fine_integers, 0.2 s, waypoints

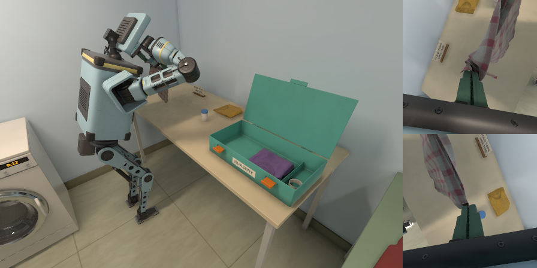R 364 -95 1211, 57 27 -77, 82 -20 54, 2. L 368 215 1213, 57 -29 -77, -82 -19 -54, 2. Base. Camera -255 -1268 1547, 51 67 -55, 79 -62 -2
36438,-9459,121051,20851,18628,9574,164,36795,21523,121268,-20704,18766,-9767,169,0,0,0

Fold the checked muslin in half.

36472,-9531,121046,20842,18596,9544,49,36816,21575,121269,-20705,18725,-9731,0,7,-12,0
